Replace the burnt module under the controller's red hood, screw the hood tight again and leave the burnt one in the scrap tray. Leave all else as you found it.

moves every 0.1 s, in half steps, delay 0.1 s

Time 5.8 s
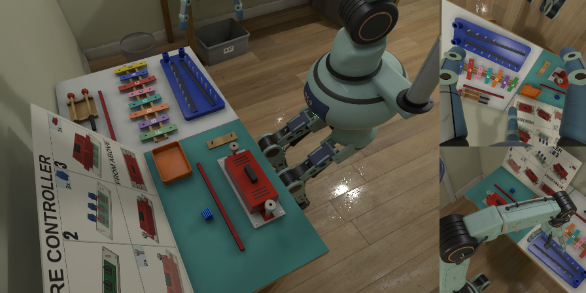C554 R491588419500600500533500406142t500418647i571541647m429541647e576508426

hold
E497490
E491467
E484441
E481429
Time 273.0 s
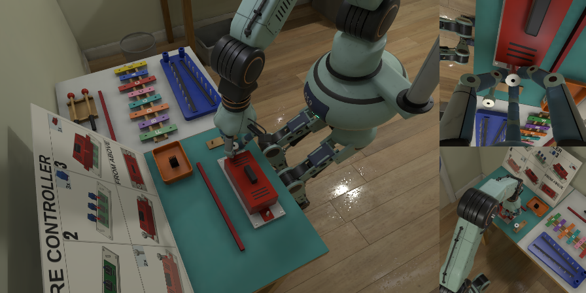C554 R507640353500600500401500489018t500483646i517507646m486510646e555522401

R499498502499520502500
R499498502500508500500
hold
Rt501515493i475498488m512481490
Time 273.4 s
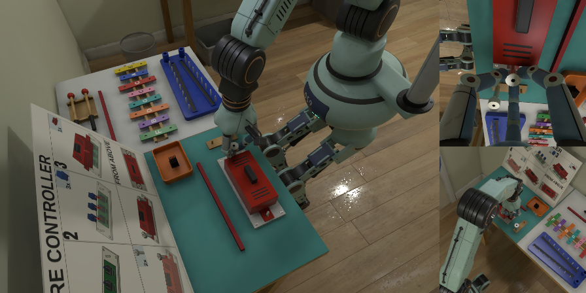C554 R507640353500600500400500497019t500483646i517507646m486510646e555522401

Rt501518490i472496485m515480487
R500498500500508500500t501521488i468494481m520477483
R500498500500516500500t501522487i468493480m520477482
R499498502500518500500t501522488
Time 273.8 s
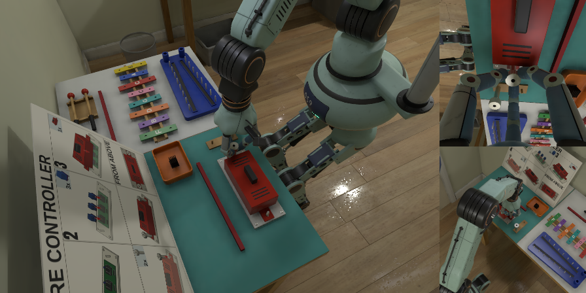C554 R507640353500600500400500502018t500483646i516507646m486510646e555522401

R499498502500518500500t501522488i467493480
R499498502500518500500
R500498500500518500500
R499498502500512500500
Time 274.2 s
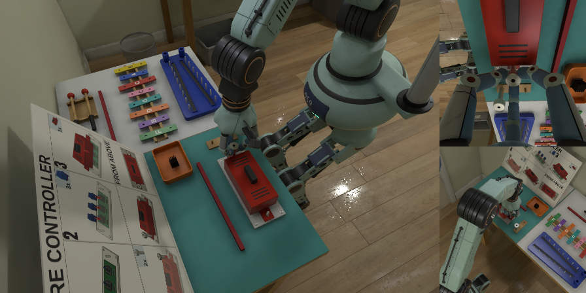C554 R507640353500600500401500514018t500483646i516507646m487511646e555522401

R499498502t501522488i467494480m520475482
Rt501522487i468495480
Rt501522487m520474481
R500498504500504500500t501522488i468496481
R500498504500508500500t501522488m520473481
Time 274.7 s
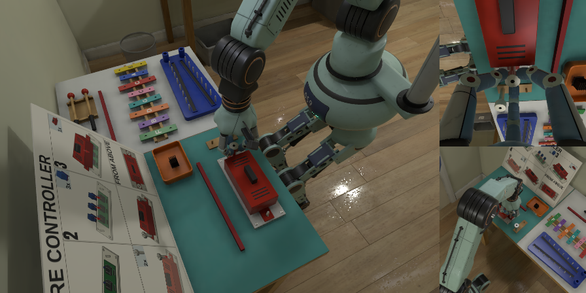C554 R507640353500600500401500517018t500483646i515506646m486511647e555522401

R500498504500514500500t501522488
R500498504500518500500t501522488i468497481
R500498504500520500500t501522488m520472481
R500498504500518500500t501522488
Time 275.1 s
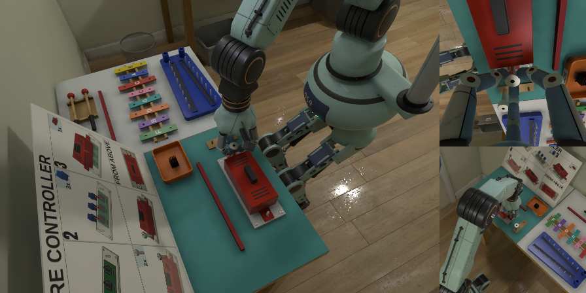C554 R507640353500600500404500528018t500483646i511514645m483504646e555522401

R499498502500516500500t501522487i474487482m524482482
R496496500500510500500t500520488i494476490m522505490
R493498501500504500500t500521488i504487501m521505491
hold
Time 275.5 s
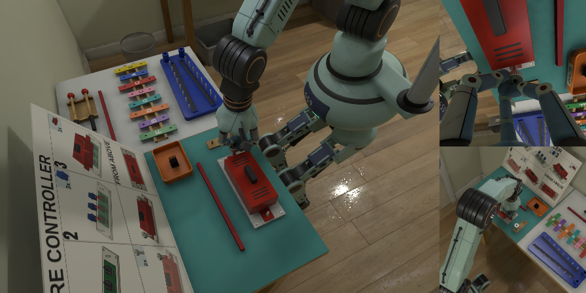C554 R508640353500600500406500535009t500486645i491503633m491489639e555522401

Rt500521488i499491498
Rt500522488i497492498m521501490
Rt500516490i504496502m515505495
Rt500499497i519505509m499514503
Rt500487499i531512511m486521506
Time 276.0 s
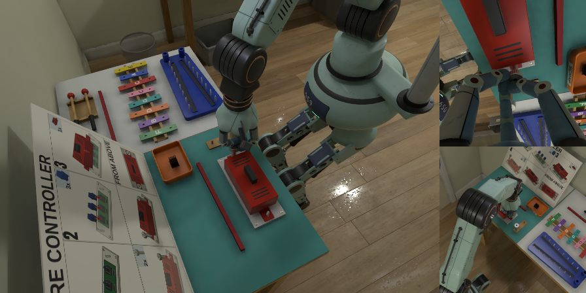C554 R508639353500600500407500536008t500485646i493503635m491489640e555522401

Rt500485500i533513512m484522507
Rt500486501i533515511m484522507
Rt500495501i532514509m491514503
Ri534515510m498506501
